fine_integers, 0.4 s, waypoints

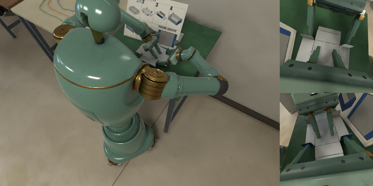R 452 -81 51, 0 81 -58, 100 0 0, 110. L 452 -32 46, 0 -61 -79, -100 0 0, 40. Base. Camera -255 -436 942, 38 33 -86, 57 -82 -6
45170,-8144,5147,-16479,-16506,-8532,10982,45188,-3232,4617,18488,-18434,6278,3977,0,0,0

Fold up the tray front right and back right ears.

44861,-9195,5544,-16457,-16452,-8588,6542,45114,-3358,3585,18518,-18481,6178,3995,2,4,0
